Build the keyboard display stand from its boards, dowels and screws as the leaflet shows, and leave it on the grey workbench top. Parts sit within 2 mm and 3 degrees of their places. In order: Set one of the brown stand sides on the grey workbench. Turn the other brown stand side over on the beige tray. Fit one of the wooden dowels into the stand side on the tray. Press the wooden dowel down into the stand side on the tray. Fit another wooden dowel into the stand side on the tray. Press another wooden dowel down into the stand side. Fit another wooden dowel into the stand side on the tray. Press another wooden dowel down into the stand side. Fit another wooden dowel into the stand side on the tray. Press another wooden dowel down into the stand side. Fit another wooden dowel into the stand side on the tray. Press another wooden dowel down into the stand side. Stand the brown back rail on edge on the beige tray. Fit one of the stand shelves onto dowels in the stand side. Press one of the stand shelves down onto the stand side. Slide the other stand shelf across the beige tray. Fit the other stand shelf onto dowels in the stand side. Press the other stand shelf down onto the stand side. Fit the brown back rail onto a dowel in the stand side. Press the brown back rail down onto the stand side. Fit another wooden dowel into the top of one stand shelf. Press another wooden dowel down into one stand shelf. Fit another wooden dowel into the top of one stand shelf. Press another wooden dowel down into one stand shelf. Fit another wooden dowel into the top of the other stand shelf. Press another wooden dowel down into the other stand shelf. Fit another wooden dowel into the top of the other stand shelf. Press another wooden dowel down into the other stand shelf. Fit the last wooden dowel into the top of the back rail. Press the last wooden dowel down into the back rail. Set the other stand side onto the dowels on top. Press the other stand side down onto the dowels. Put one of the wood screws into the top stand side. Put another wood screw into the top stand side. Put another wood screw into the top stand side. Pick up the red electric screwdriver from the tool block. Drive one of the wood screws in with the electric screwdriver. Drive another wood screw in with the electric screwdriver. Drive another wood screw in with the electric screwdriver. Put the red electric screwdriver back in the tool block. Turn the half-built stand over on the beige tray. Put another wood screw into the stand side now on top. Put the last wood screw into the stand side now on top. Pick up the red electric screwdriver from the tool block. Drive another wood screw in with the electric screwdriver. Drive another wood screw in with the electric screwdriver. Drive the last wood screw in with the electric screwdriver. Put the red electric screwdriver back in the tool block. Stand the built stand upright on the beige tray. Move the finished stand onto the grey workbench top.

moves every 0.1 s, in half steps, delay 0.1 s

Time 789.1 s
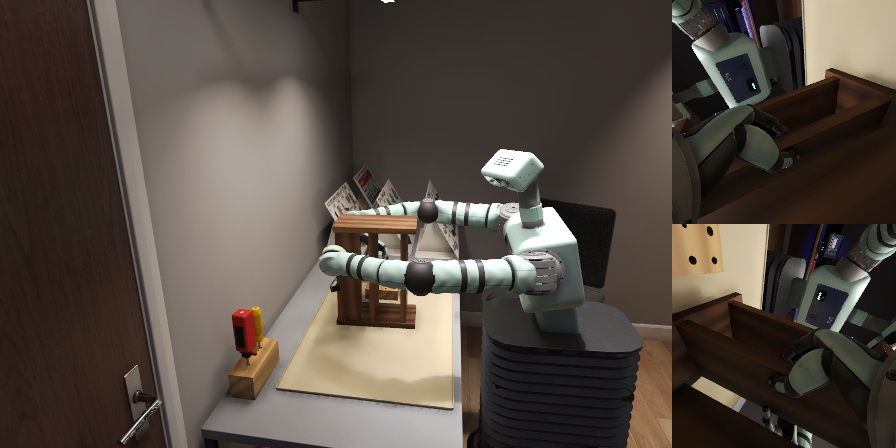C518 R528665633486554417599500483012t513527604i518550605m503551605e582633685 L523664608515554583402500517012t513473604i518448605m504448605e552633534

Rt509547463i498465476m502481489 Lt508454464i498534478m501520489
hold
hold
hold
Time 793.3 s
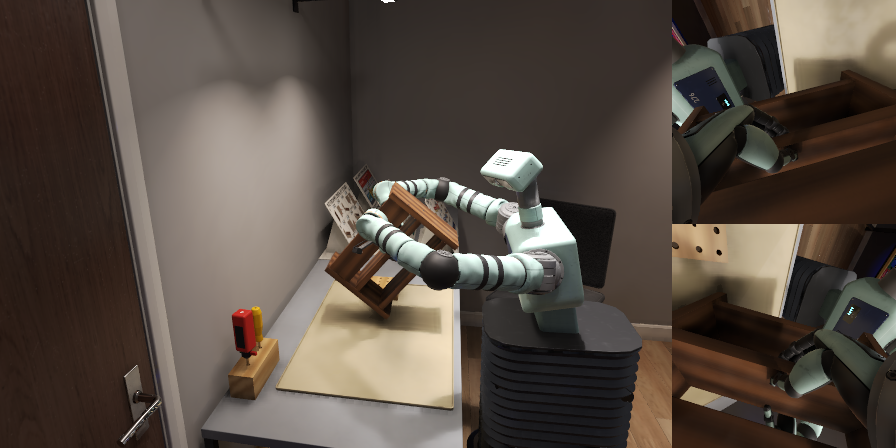C518 R540645631459547422585550485011t511528603i518551606m503553606e599619707 L536645606488547587415450515011t512471603i518448605m504446606e560618511

hold
hold
hold
hold
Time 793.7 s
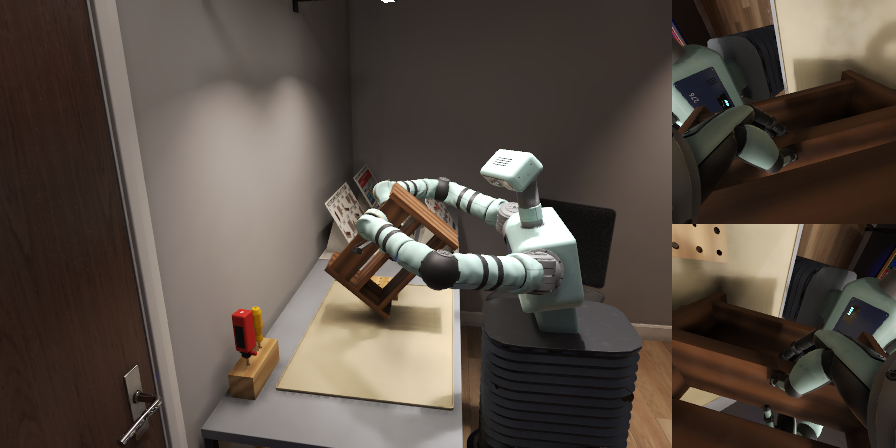C518 R540645631459547422585550485011t511528603i518551606m503553606e599619707 L536645606488547587415450515011t512471603i518448605m504446606e560618511

R506494500501500504500 L505492497501498504500
R506494500501500511500t511545465m501476486 L507492498503498511500
R508494500502500515500 L507492498504500516500
R508494500503500518500 L507492498503500518500
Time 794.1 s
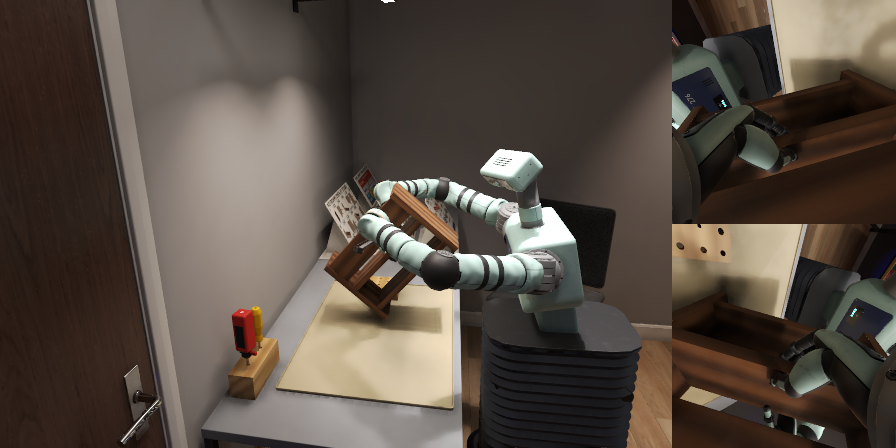C518 R540645631457546422583553486011t511528603i518551606m503553606e600619707 L536645606485546587417446514011t512471603i518448605m504446606e560618510

R508494500505500520500 L507494498503500520500
R506494500504500522500 L507494498504500522500
R506494500504500522500 L507494498504500522500
R506496500504500522500 L507494498504500522500
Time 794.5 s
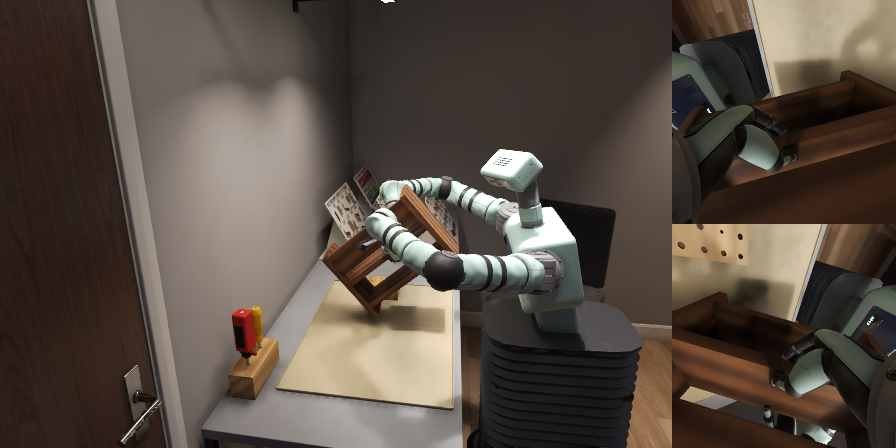C518 R540645631449540424572568488011t511528603i518551606m504553606e604618711 L536645606478540589428432513011t512470603i518448605m504446606e562617506

R509496498502500523500 L507494498504500522500
R509496498502500523500 L507494498504500522500
R506496500504500522500 L507496498504500522500
R506500500504500522500 L507500498504500522500
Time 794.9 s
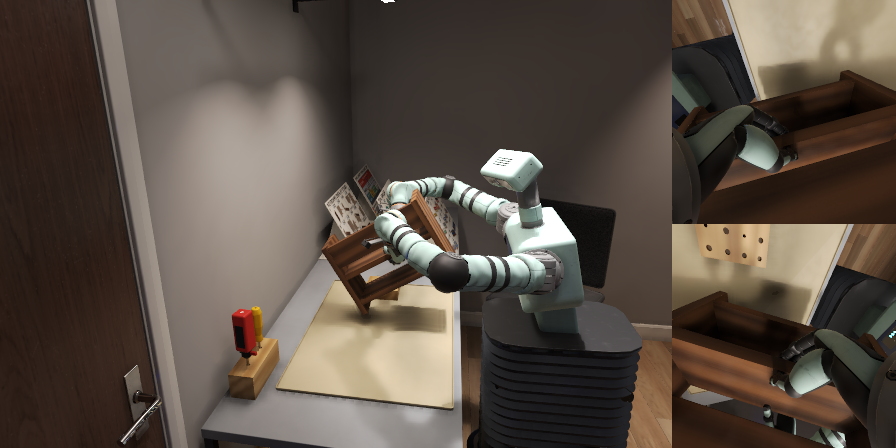C518 R541646630444533424561578489011t511528603i518551606m504553606e606618713 L536645606472534590439422511011t512470603i518448605m504446606e564617504

R506504500504500522500 L507504498504500522500t511457465m500525485
R506506500504500522500 L507506498504500522500
R506508500504500522500 L507506498506500523500
R506508500503500524500t512545465i498463474m501476485 L505506497506500523500e507498492
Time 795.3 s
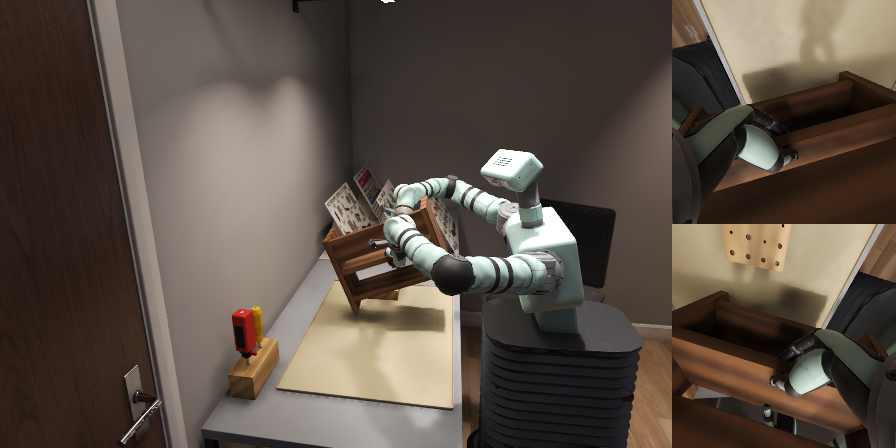C518 R541648630439526425547588492011t512528603i518551606m504553606e609619715 L536648606467526591453412509011t513470603i518448605m504446606e565617501

R506506500503500524500 L505506497504500522500
R506508500504500522500 L507506498504500522500
R506512500502502521500 L507510498504500522500
R506512502503502520500 L504510499503498520500
